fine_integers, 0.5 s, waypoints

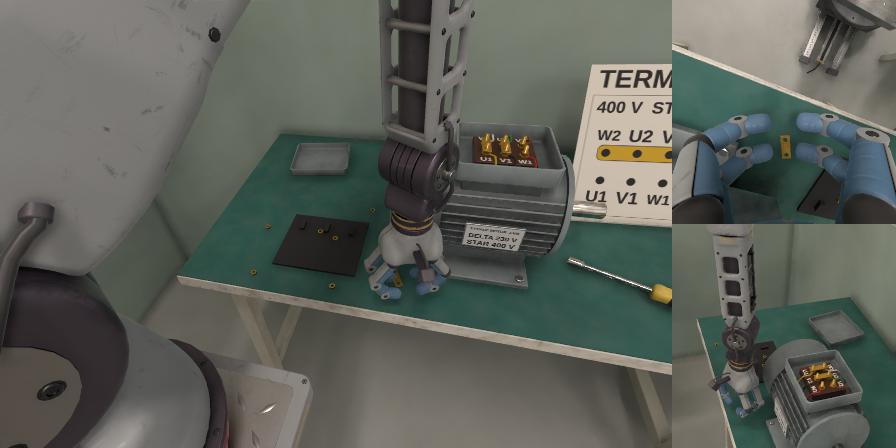R 608 -199 33, -1 0 -100, -39 92 1, 24, tips 18 -20 130, 18 20 130, -18 20 130, -18 -20 130. Base. Camera 225 -214 535, 70 23 -68, 25 -96 -7
60750,-19934,3308,6206,-30719,-100,2418,1842,-1985,13028,1842,2033,13043,-1842,2009,13032,-1842,-2029,13040,0,0,0

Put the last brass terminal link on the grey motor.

61922,-19472,-328,6834,-30631,13,2436,1842,-1999,13031,1842,2041,13035,-1842,2018,13024,-1842,-2039,13033,-21,0,0
